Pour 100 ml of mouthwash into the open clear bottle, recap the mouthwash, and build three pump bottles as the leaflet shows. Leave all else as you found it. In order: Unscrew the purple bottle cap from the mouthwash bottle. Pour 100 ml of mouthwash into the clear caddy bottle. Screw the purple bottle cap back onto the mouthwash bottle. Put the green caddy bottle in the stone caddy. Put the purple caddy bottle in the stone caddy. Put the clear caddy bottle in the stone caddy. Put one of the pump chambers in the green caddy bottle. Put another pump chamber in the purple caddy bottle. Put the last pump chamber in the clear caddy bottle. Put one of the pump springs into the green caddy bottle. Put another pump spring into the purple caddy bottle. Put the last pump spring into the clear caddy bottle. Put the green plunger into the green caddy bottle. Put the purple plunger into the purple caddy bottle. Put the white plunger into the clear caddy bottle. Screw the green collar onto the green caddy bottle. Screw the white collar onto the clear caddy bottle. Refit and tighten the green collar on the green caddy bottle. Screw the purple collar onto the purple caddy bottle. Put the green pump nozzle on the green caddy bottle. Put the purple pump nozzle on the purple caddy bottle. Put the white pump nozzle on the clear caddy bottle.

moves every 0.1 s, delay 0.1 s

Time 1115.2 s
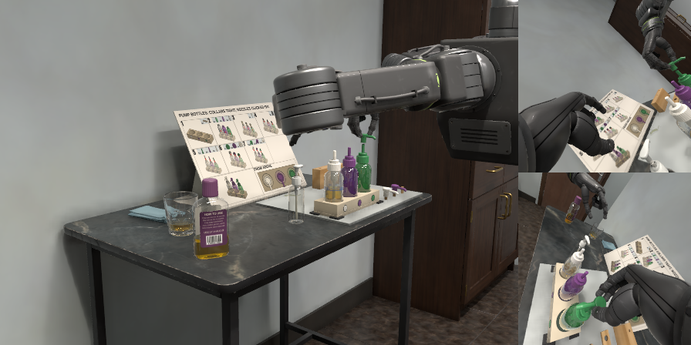C512 R571547615500600498401500486014t513524604i521550606m505552605r492536547l482535543e664493645 L520542570492577564509564424025t506479604i517421605m505463553r491464547l482465542e519513451

hold
hold
hold
hold
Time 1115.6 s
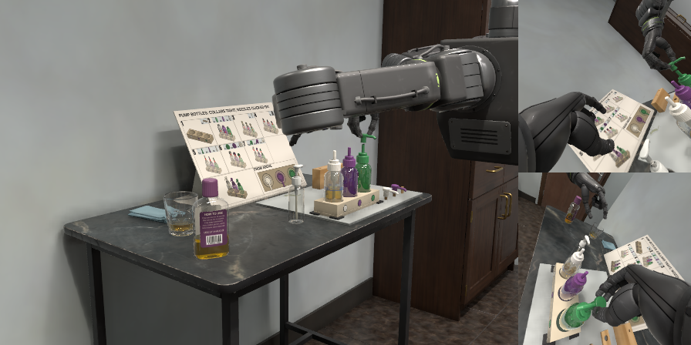C512 R571547615500600498401500486014t513524604i521550606m506552605r492536547l482535543e664493645 L520542570492577564509564424025t506479604i517421605m505463553r491464547l482465542e519513451

hold
hold
R501501499502499500500
R500502499503499500500
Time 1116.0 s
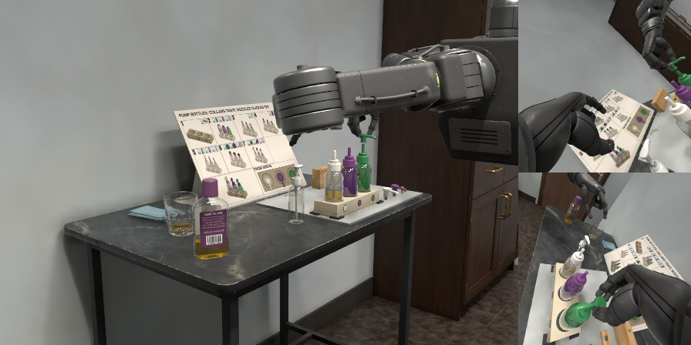C512 R571547615500600498401500486014t513524604i521550606m506552605r492536547l482535543e664493645 L520542570492577564509564424025t506479604i517421605m505463553r491464547l482465542e519513451

R500504499
R501504499502500500500
R501505499
R501505499
